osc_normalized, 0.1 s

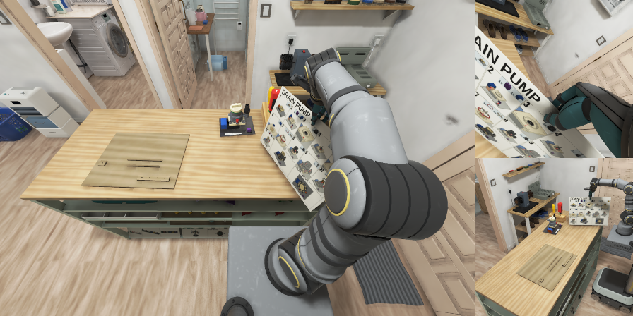R 452 -107 297, -5 11 -99, 39 -91 -12, 0, tips 13 35 104, 19 44 105, 2 45 105. Base. Head 0 53. Camera 14 159 675, 60 0 -80, 0 -100 0

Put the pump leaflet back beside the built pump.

[-0.011, 0.052, -0.001, -0.003, -0.001, 0.092, 1.00, 0.000, 0.000, 0.000, 0.000, 0.000, 0.000, 0.000, 0.000, 0.000, 0.000, 0.000, 0.000, 0.000, 0.000]
